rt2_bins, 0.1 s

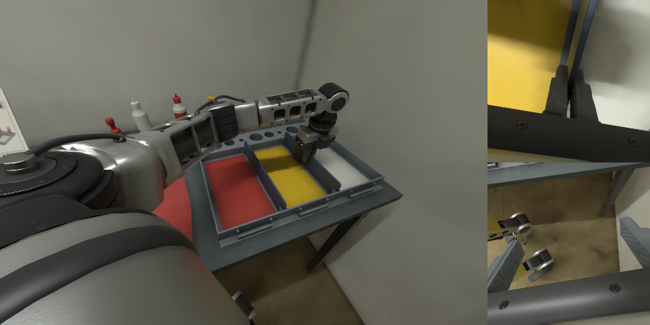R 378 -172 1046, 20 51 -84, 93 -36 0, 110. L 567 182 863, 3 5 -100, 88 -47 0, 5. Base. Head 42 42. Camera 102 56 1230, 55 50 -67, 67 -74 0

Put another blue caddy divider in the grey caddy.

0 128 128 128 128 128 128 0 128 128 124 128 128 128 254 128 128 128 128 128
